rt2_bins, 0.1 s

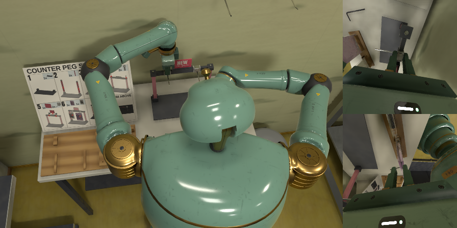R 346 5 174, -20 31 -93, -86 -51 1, 18. L 531 159 221, 0 0 -100, 98 19 0, 16. Base. Camera -277 90 1232, 51 3 -86, 6 -100 0

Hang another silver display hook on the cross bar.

0 128 128 128 128 128 128 214 128 128 128 128 128 128 185 128 128 128
